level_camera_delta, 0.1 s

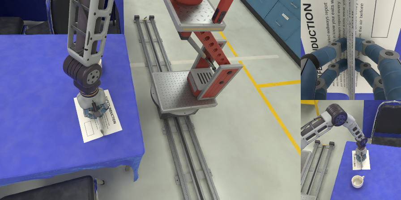R -140 610 309, 0 100 0, -90 0 -44, 0, tips 18 -9 148, 18 7 148, -18 6 148, -18 -10 148. Base. Camera 1377, 11 84 53, 99 -14 0

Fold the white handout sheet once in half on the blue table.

R500495500500500500500t500530482i500459471m500459470r500539473 B500500500
